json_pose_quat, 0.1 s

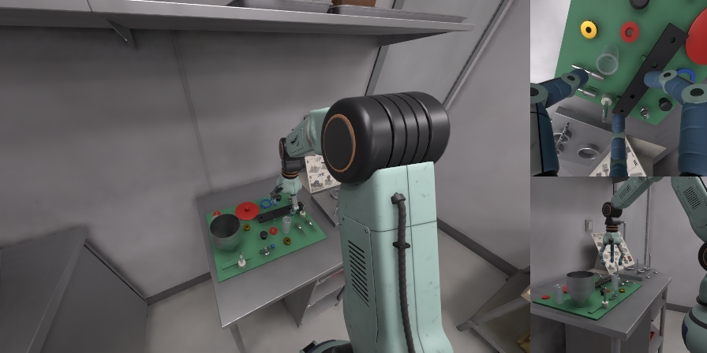R 442 -155 149, 0 0 -100, 98 -17 0, 70, tips 0 -47 146, 36 21 147, -36 20 147. Base. Camera 48 167 665, 70 -39 -60, -49 -87 0
{"arm": {"position": [0.442, -0.155, 0.149], "rotation": [0.001, 0.766, 0.643, -0.002], "gripper": 0.070, "thumb": [0.000, -0.047, 0.146], "index": [0.036, 0.021, 0.147], "middle": [-0.036, 0.020, 0.147]}, "base": [0.000, 0.000, 0.000]}

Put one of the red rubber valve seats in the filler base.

{"arm": {"position": [0.443, -0.127, 0.136], "rotation": [0.000, 0.766, 0.643, 0.000], "gripper": 0.056, "thumb": [0.000, -0.040, 0.145], "index": [0.024, 0.014, 0.144], "middle": [-0.024, 0.013, 0.144]}}
